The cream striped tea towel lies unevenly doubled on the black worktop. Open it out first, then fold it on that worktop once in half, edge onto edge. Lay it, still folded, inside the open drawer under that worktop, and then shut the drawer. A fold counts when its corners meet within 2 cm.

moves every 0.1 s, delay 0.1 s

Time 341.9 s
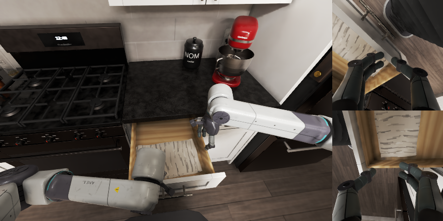C546 R544633336497600491488509599051t500466645i512533646m488533647e629573294 L490645295498599510432506427014t500516645i512485646m488485647e398606282

L506518483503515502500t500495500i500505500m500505500
L503524490503512502500t500495500i500505500m500505500
L501527499503509501500t500495500i500505500m500505500
L498523511505508502500t500496500i500505500m500505500
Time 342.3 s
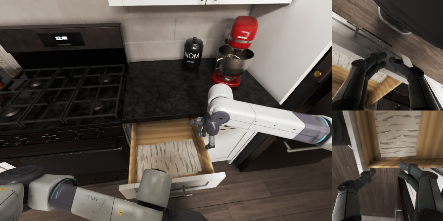C546 R544633337497600491488509599051t500466645i512533646m488533647e629573294 L493653289498599515418507444002t500510645i512491647m488491647e399608282

L496515521507510503500t500496499i500503499m500503499e498490508
L496507528508510504500t500487493i500510495m500510495e498486512
L495502534508509504500t500477487i500518491m500515492e498485512
L495500535508509503500t500483491i500513494m500511495
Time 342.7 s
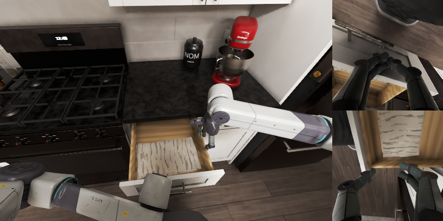C546 R544633337497600491488509599051t500466645i512533646m488533647e629573295 L492661297496597525410508457000t500505645i512496646m488498645e399605285

L494499535508509503500t500491496i500506498m500505498
L495499536508508504500t500498499i500501500m500499500
L495498537510508504500t500501500i500498501m500497501
L495498537511506504500i500499500
